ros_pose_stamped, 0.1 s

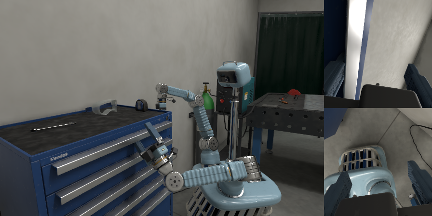R 425 -202 839, 0 0 -100, 0 -100 0, 94. L 600 413 945, 48 -49 73, -51 52 68, 94. Camera 624 1164 1190, -14 -97 -19, -99 15 -2
right_pose: {position: {x: 0.4245, y: -0.2022, z: 0.8393}, orientation: {x: 1.000, y: 0.000, z: -0.001, w: 0.000}}
right_gripper: {position: 0.0940}
left_pose: {position: {x: 0.6001, y: 0.4130, z: 0.9453}, orientation: {x: 0.340, y: 0.138, z: 0.353, w: 0.860}}
left_gripper: {position: 0.0940}

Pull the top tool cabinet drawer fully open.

right_pose: {position: {x: 0.4243, y: -0.2023, z: 0.8393}, orientation: {x: 1.000, y: 0.000, z: -0.001, w: 0.000}}
left_pose: {position: {x: 0.5971, y: 0.4163, z: 0.9463}, orientation: {x: 0.339, y: 0.137, z: 0.354, w: 0.860}}
